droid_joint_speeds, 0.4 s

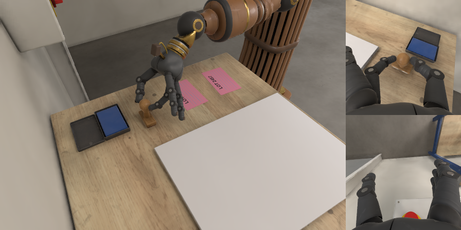R joints 53 0 61 0 -114 -90, 699 -237 1114, 0 0 -100, 0 100 0, 126, tips 0 -75 145, 23 74 147, 0 74 147, -23 74 147. L joints 19 7 75 -18 -43 121, 740 367 968, 77 31 -56, 38 -93 0, 30, tips 0 24 145, 23 -103 129, 0 -23 146, -23 -103 129. Torso joints 915. Camera 871 813 1396, -29 -62 -73, -88 46 -5

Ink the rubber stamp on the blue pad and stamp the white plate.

[0.01, 0.01, -0.01, 0.00, 0.01, 0.00, 0.00, 0.000, 0.000, 0.000, 0.000, 0.000, 0.000, 0.000, 0.000, 0.000, 0.000, 0.000, 0.000, 0.01, 0.00, -0.01, 0.00, 0.00, 0.00, 0.92, 0.000, -0.026, -0.010, 0.000, 0.009, 0.007, 0.000, 0.042, -0.016, 0.000, 0.009, 0.007, 0.000]
